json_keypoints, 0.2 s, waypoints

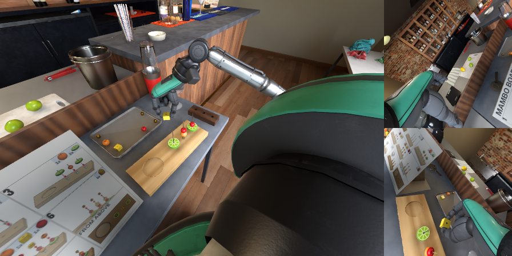R 392 -239 187, -6 3 -100, 66 75 -2, 8, tips 15 31 125, 15 64 126, 7 45 65, -10 42 58, -21 41 52. L 320 422 454, 35 10 -93, -91 28 -31, 96, tips 15 12 123, 21 -106 124, 4 -106 125, -13 -107 122, -28 -104 102. Base. Head -43 46. Camera 78 -55 508, 48 -47 -74, -68 -73 3
{"right": {"points": [399.6, -242.7, 307.1, 382.8, -249.5, 187.6, 401.4, -228.6, 187.1], "thumb": [15.1, 31.5, 124.8], "index": [15.3, 64.3, 125.7], "middle": [6.9, 44.7, 64.8], "ring": [-10.3, 41.8, 57.8], "little": [-21.4, 40.8, 52.3]}, "left": {"points": [278.4, 410.0, 565.8, 267.1, 438.4, 436.0, 372.7, 406.1, 471.7], "thumb": [15.1, 12.0, 123.1], "index": [21.1, -105.7, 124.2], "middle": [4.0, -106.2, 125.3], "ring": [-12.5, -106.9, 121.5], "little": [-28.1, -104.4, 102.2]}, "base": [0.0, 0.0, 0.000], "head": [-0.746, 0.798]}

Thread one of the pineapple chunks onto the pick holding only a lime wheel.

{"right": {"points": [373.2, -243.1, 296.2, 358.8, -247.7, 176.8, 370.4, -231.5, 176.4], "thumb": [15.8, 38.4, 123.3], "index": [16.2, 57.1, 124.0], "ring": [-9.6, 41.4, 57.9], "little": [-21.0, 40.8, 52.3]}, "left": {"points": [279.3, 411.0, 565.9, 268.0, 438.4, 435.9, 373.4, 406.0, 471.7]}, "base": [0.2, 0.5, -0.001], "head": [-0.736, 0.796]}
